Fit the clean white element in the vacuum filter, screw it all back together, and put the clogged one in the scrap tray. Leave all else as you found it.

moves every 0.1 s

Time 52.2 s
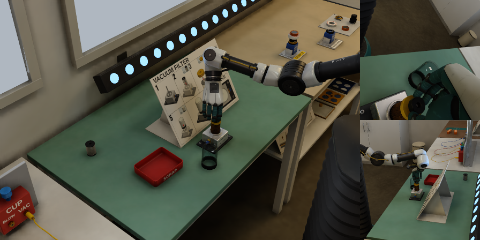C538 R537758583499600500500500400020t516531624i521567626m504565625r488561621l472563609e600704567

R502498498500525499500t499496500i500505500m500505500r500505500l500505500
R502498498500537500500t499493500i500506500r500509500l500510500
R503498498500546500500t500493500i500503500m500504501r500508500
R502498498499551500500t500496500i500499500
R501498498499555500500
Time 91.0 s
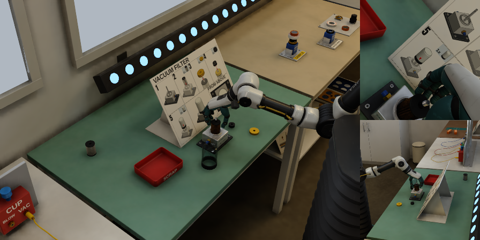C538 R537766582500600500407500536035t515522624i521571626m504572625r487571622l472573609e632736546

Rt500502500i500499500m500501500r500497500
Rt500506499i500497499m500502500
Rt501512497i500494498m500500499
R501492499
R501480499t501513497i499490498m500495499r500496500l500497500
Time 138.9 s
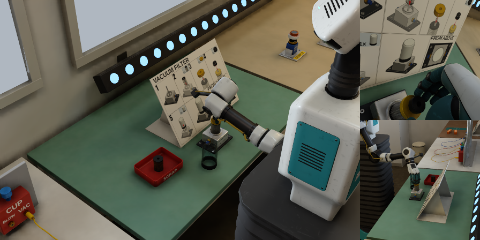C538 R537758581501600500490500599034t515522624i521571625m504571626r487572621l472574610e588726497

R501497499500438501500
R500497499500442501500
R499498500500444501500
R499498500500446501500
R500498500499446501500
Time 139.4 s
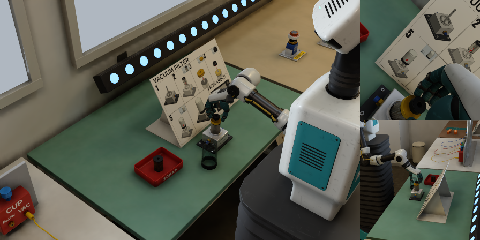C538 R537758582501600501410500543034t515522624i521571625m504571626r487572621l472574610e609724511

R500498500499446501500
R499497500499446501500
R499497500499446500500
R499497500499445500500
R499497499499447500500
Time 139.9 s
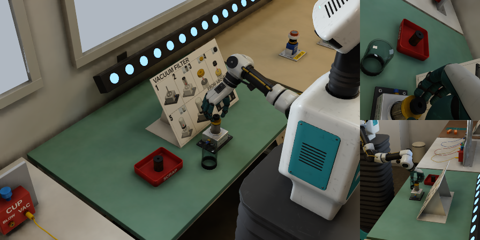C538 R537758582500600501413501450034t515522624i521571625m504571626r487572621l472574610e602712529

R499497499499453500500
R499497499499459500500t500505500i500495500m500494500r500494500l500495500
R500496498499473500500r500490500l500490500
R500496497499487500500t500505500i500495500m500494500r500495500l500494500
R502497498500496499500t500504500i500495500m500494499r500495500l500495499
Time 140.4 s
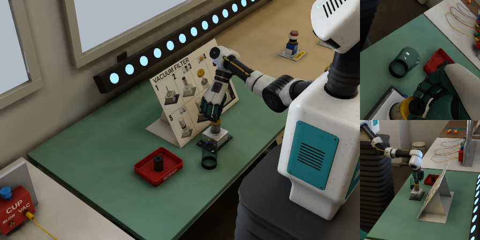C538 R537758582500600500448500414023t515527624i521566625m504565626r487565621l472566610e583699536

Rt500504500i499500500
Rt500504500i500501500m500499500
Rt500505499i500496499m500498499r500496500l500496500
Rt501510497i500491498m500496498r500496500
R500498498t501510497
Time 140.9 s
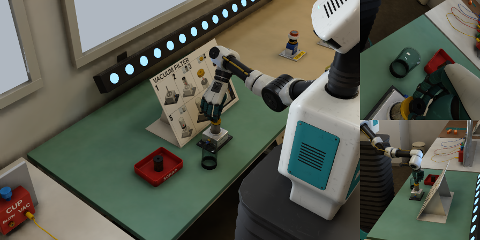C538 R537758582500600500449500414020t515530624i521565626m504564625r487559622l472561609e582699536

R500498498500509500500t501512497i499491498m501494498r500497500l500497500
R500498499500524500500
R501498498500536501500
R501498498500545501500
R501499498500551500500t501514496i499491497
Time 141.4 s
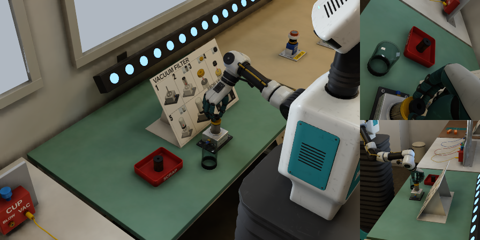C538 R537758582500600500411500454019t515530624i521565626m504564626r487557622l472559609e598710531

R501499498500554500500t502516495i499490497m500494498
R501499498501555500500
R501499498501554501500i500489497m500493498
R500499498501554501500
R500499498500555500500
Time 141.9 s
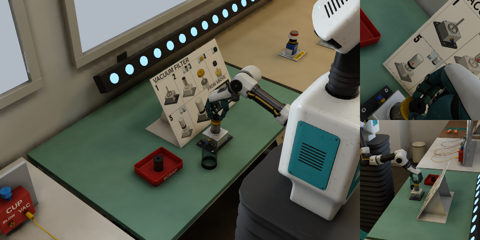C538 R537758582499600500412500547019t515531624i522565626m504564626r487557622l472559609e611723515

R500498498500555500500
R500499498501556499500
R500499498501558499500
R500499498500560499500
R500499498500562499500
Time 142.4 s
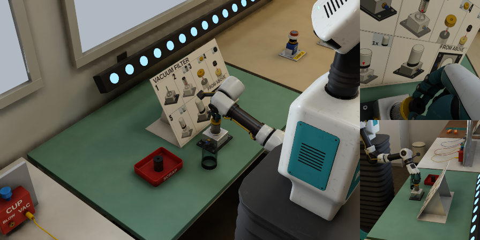C538 R537758582498600500494500600019t516531624i522565626m504564626r487557622l472559609e593727498

R500499498500563498500
R500499498500563498500
R500499498500563499500
R500498498500559499500
R500498498499555499500t500514496i499490497m500494498
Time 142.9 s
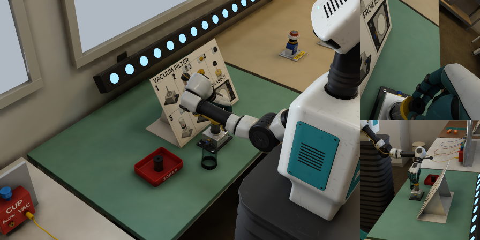C538 R536758582500600501586500551018t516530624i522565626m504563626r487557622l472559609e570714506

R501498498499540499500t500506499i499495499m500497499
R501498498500520500500t500499500i500501500m500501500
R501498497500492500500t500498500i500503500m500503500r500503500l500503500
R500498497500466500500t500496500i500505500m500505500r500505500l500505500
R500498497500449500500t499493500i500507500m500508500r500515500l500512500
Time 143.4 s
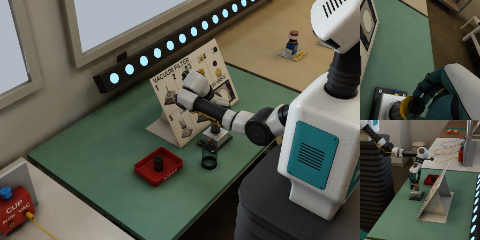C538 R536758581500600500584500554026t516527624i522569626m504567626r487561622l472562609e567711509

R501498498500441500500i499505500r500512500l500511500
R502498499500437500500t499497500i499502500r500509500l500509500
R501498500501438501500m500501500
R501498500501437501500
R501497500501437501500
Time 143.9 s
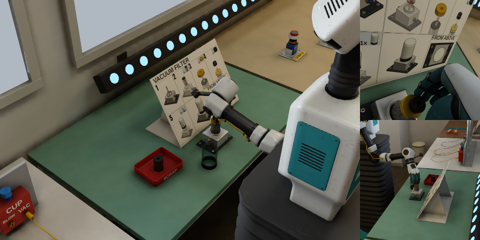C538 R537758581501600499489501599035t515522625i521572626m504572626r487572622l472573609e588726497

R500497500501439501500i500499499m500499499
R500497500501443501500
R500497500501444501500
R499497500500445501500
R499497500500446501500
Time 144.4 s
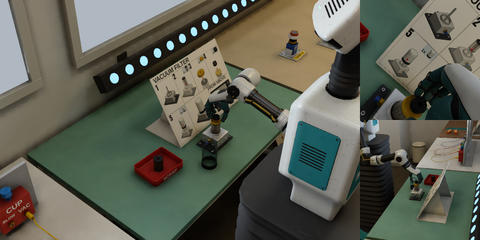C538 R537759581501600500410501543034t515522625i521571625m504571625r487572622l472573609e609724511

R499497500499445501500
R500497500499446501500
R499496501499445501500
R499496501500446501500
R498496500500447501500
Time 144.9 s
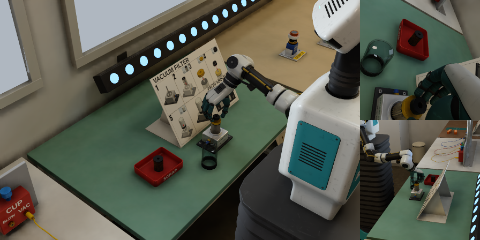C538 R537758582500600501413501451034t515522625i521571625m504571625r487572622l472573609e602712529

R499497499499452500500
R499496499499458500500t500505500i500495500m500495500r500495500l501495500
R500496498499473500500i500490500m500490500
R500496498500486500500t500505500m500495500r500495500l500495500
Rt500505500i500496500m500495500r500495500l500495500
